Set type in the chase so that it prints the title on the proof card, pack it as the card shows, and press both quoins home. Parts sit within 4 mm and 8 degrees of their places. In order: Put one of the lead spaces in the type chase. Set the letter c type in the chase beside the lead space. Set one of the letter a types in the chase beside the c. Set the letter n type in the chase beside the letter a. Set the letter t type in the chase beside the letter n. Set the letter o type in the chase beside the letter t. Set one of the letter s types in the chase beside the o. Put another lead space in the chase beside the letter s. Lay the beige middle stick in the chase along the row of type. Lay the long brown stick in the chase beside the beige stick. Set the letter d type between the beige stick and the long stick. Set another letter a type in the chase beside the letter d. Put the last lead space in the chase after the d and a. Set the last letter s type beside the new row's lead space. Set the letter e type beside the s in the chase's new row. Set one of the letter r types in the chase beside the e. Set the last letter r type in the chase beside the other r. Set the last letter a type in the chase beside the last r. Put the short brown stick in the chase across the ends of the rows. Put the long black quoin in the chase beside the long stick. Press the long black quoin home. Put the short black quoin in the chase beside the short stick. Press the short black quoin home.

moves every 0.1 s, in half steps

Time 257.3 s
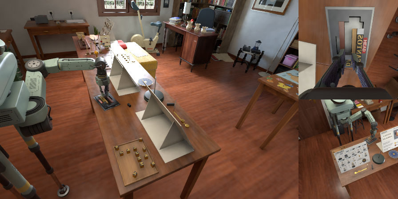C537 R426677495500600500423500437017e342615463

hold
hold
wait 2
R500500500500500500514
R500500500500500500505
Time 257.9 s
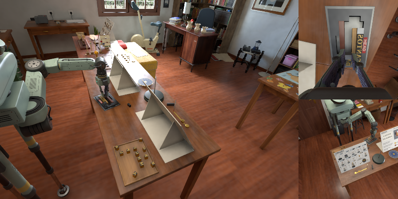C537 R426677496500600500423500437018e342615463

hold
hold
hold
hold
R500494500
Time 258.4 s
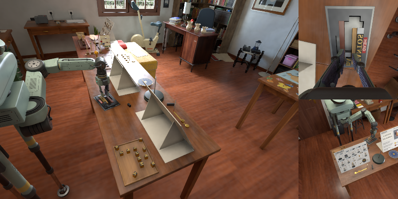C537 R426677496500600500423500437023e342615463

R500484500
R500472500
R498464500e502480494
R500454500
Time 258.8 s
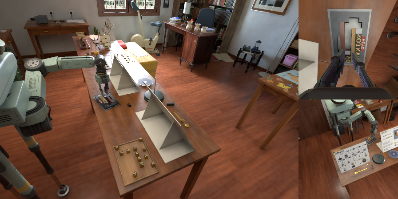C537 R426671496500600500423500437022e342613462

R504448496500498500493
R517454479500494500500
R532468460500490500500e516500507
R546484439500484500500
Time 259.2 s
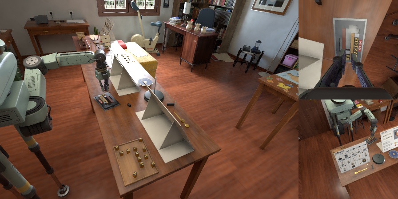C537 R429662491500600500425500434016e344610462

R558496426500478500500
R563500416500476500500e543498513
R563500414498476500500e549508519
R565502414498476500500
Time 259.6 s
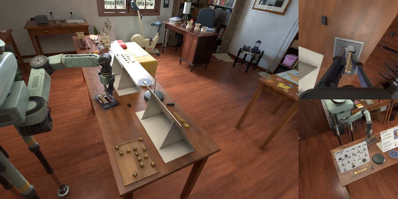C537 R441661475500600500437500422016e352610465

R567500414500474500500
R567502412500474500500e567504514
R567500412500476498500
R567500414498476498500
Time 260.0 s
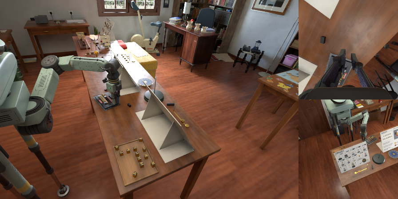C537 R455662456500600501453500412016e367609468

R567498412498474500500e585506507
R565500412500474500500
R563502412500476498500
R563502410500476498500e590500490
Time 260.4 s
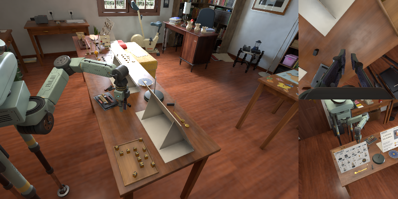C537 R469662437500600500470500405016e385608467

R565502412500474500500e595512488
R567502414498474500500
R567502414498476498500
R567498414500476498500e590500466
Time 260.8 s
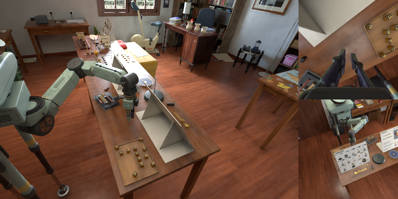C537 R483662419499600500487500401016e405609463

R563498418500476498500e590512464
R557500424500478498500
R552504431500480498500
R539514448500484498500
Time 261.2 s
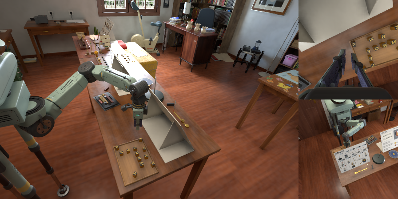C537 R495662402500600500504500400015e422610454

R526528466500490500500
R513540485e516512495
R504546494
R500542500
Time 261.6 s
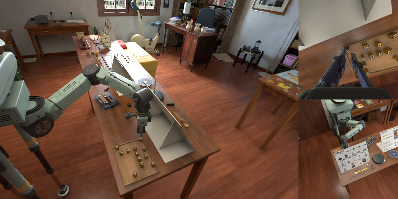C537 R499670398499600501508501400015e428613452

R500534500
R500524500
R500514500
R498508500
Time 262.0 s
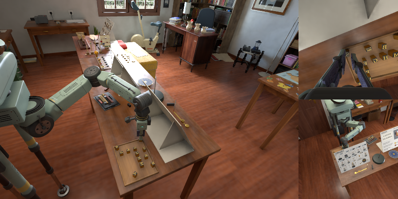C537 R499675398500600500508500400015e428616453

hold
R500500500
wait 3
R502502502
R502504506498498498500
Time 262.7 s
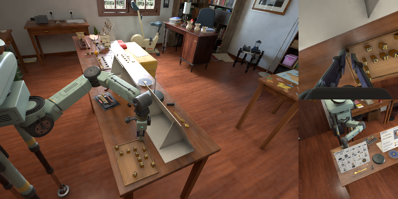C537 R499676398500600500508500400016e428616453

R502508506
R502508504
R500510500
R500510498
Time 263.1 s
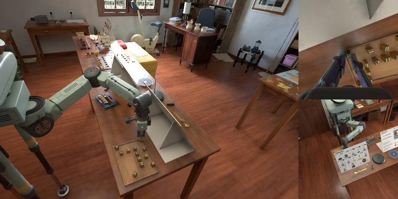C537 R499677398500600499509499400016e427617454

R500510500
R500508500e500496498
R500506500
hold
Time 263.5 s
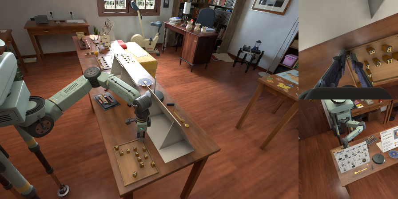C537 R499679398500600499509499400015e427617454

R500502500
hold
hold
hold
R500500500500500500493
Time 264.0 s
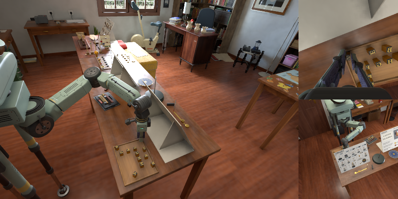C537 R499679398501600499509499400015e427617454

hold
hold
hold
hold
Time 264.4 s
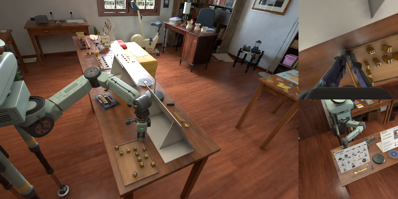C537 R499679398501600499509499400010e427617454

R500500500500500500497
hold
hold
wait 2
R500492500
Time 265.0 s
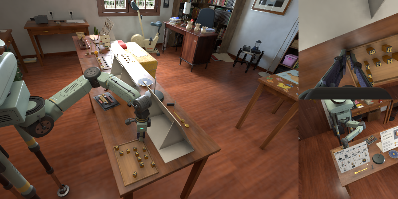C537 R499679398500600499509499400010e427617454

R500484500
R500472500
R500464500
R500454500
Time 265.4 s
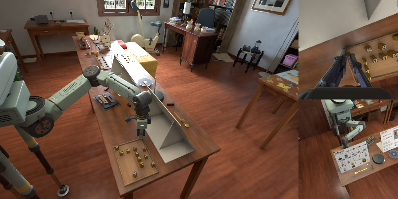C537 R499673398501600499509499400010e427616453

R498446500e497472490
R493444508
R483450521502496500500
R467468546500492500500
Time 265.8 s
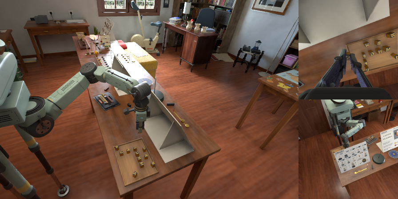C537 R498663400501600500510500401010e424610453

R448486567500488502500e432492538
R439498582500486502500
R437498584500484500500e412498541
R435500584500484500500
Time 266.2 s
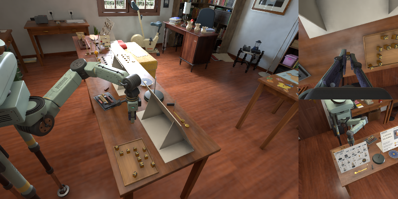C537 R484661418501600500522500402010e408610462

R435500584500484502500e412502529
R435502584500484502500
R435500586500484502500
R435500586500486502500e411508516
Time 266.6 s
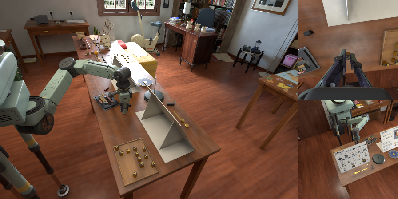C537 R470661436501600500532499405010e389611468

R435500588500484502500
R435500586500484502500
R437500586500484500500e420510503
R435500588502484500500
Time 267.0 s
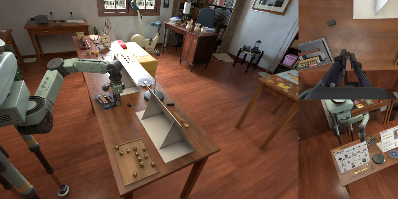C537 R457661455501600499543499410010e371614470

R435500586502484502500
R435500586500486502500e435508492
R439500584500486500500
R439500582502484500500
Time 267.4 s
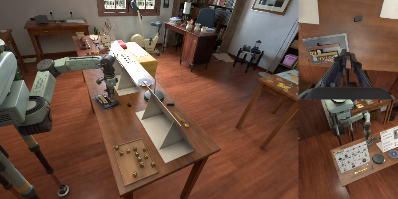C537 R443661473501600500553499415010e356616468

R439500582502484502500e451506487
R444500574500486502500
R450500567500488500500
R459508555502490500500
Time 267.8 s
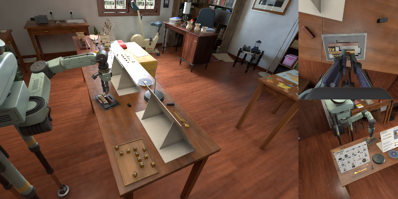C537 R432661488501600500561499421010e347618466

R469516542502492502500e480506495
R482526525
R491534513
R498536504
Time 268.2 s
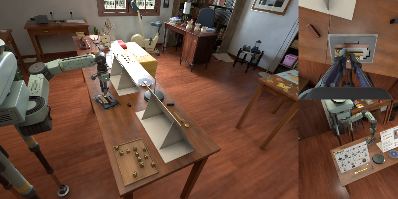C537 R428667493500600500563500422010e344621466

R500532502
R500524500
R500516498
R500508498
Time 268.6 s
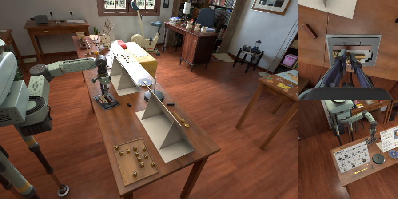C537 R428672493500600500563500422010e343624466

Re498494498
hold
hold
hold
R500500502500498498500
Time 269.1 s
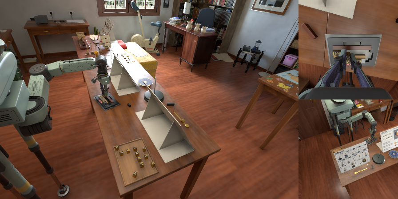C537 R428672493500600500563500422010e343623466

R500502502
R500506502
R502508500498500500500
R502508500
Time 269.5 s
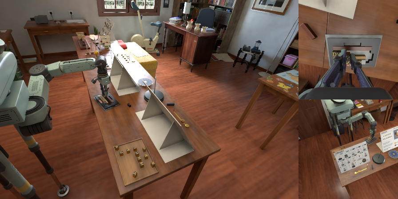C537 R429673493501600500564499423010e343624466

R500510500
R500512500
R500512500
R500510500
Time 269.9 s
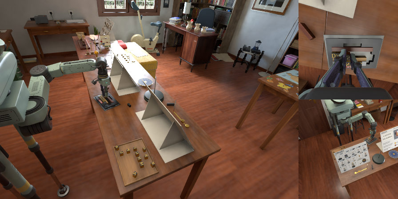C537 R429676493501600499564499423010e343626467

R500508500
R498504500
R498502502
R498500502
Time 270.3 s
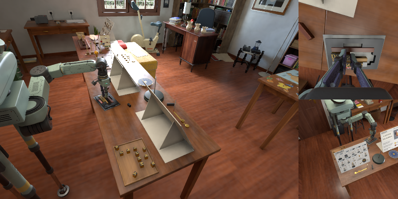C537 R428677493501600499564499423010e343627467

R498500502
hold
hold
hold
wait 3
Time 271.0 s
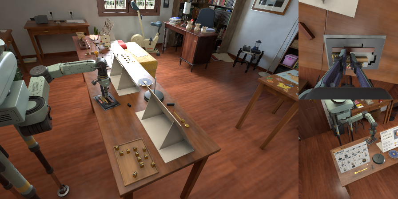C537 R428677494501600499564499423010e342627467

R500500500500500500505
hold
hold
hold
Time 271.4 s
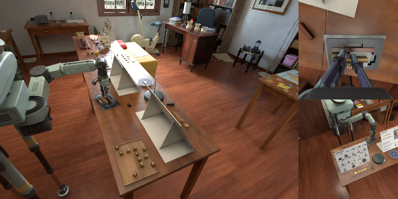C537 R428677494501600499564499423015e342627467

hold
hold
R500494500
R500486500
R498474500
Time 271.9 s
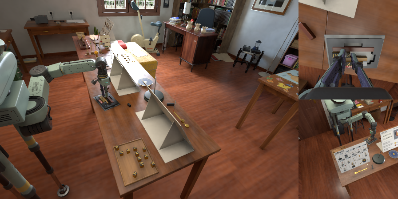C537 R428675494501600499564499423015e343626467

R498464498
R500452498e504472494
R504448496500502500505
R513452483500508500500
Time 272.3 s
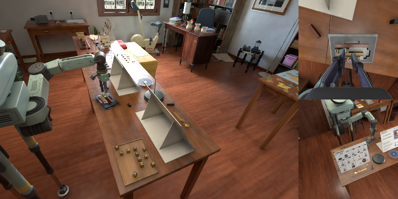C537 R428665493501600500563499422021e343621466

R522464469500514500500
R537480446500524500497e522484505
R548494429500532502500
R557500418500538500500
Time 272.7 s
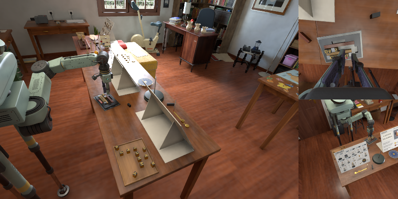C537 R435661483500600500550500413017e348618467

R559500418500538500500e545498513
R559502414500538500500
R559502414500538500500e557494513
R559502416500538500500
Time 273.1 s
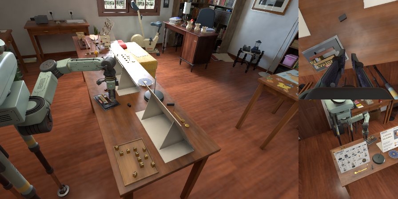C537 R449662463500600500521500402017e359618469

R559500414500538500500
R557500414498538500500e568496506
R557500414498536498500
R559500414500538498500
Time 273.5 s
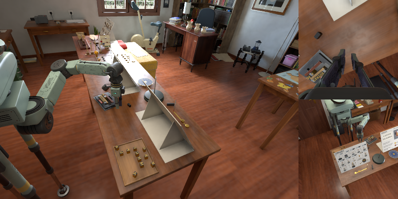C537 R461662444500600500493500400017e374617471

R559500416500538500500e584494495
R559500416500538500500
R561500412498538500500e589494484
R561500412498538500500
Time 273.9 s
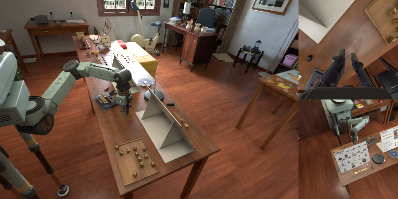C537 R474662426500600500466500406017e393615469

R559498416500536498500
R559500416500538498500e588498471
R557502418500538500500
R559500416500538500500
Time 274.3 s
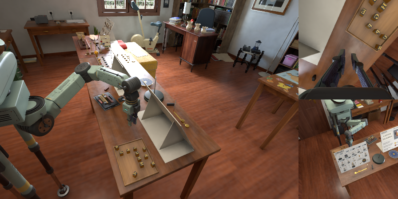C537 R486662408499600500441500419017e413615462

R559502414500536498500e583502453
R557500418500536498500
R553498423500536498500
R550500429498532498500e565502450
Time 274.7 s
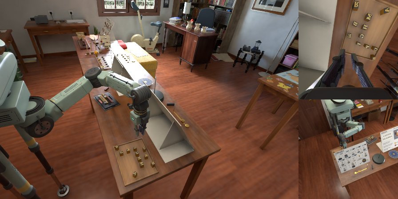C537 R498661391500600501422500438017e430616451

R544506437498528498500
R533516454500520498500
R520530469500514500500
R509538485
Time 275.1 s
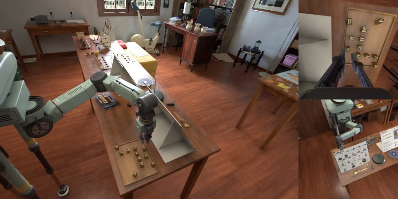C537 R504666382499600500414500449017e439618443

R504542494e502516504
R500540500500500498500
R498534502
R500524500
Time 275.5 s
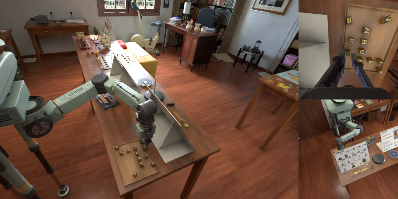C537 R504674382500600500414500449017e440621444

R500516500
R500508500
hold
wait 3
R500502500
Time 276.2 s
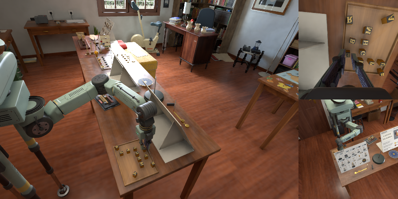C537 R504675382500600500414500449017e440623445

R502504502
R502508502
R500510500
R500510498
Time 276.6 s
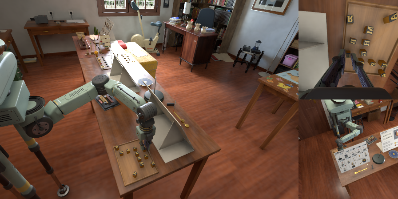C537 R505677382500600500414500449017e440624445

R500510500
R500510500
R500510500
R500508500
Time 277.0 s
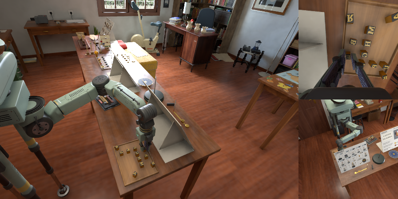C537 R505679382500600500414500449017e440625445

R500506500
hold
hold
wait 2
R500500500500500500492
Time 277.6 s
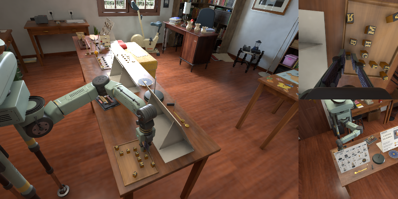C537 R505680382500600500414500449017e440625445

hold
hold
hold
hold
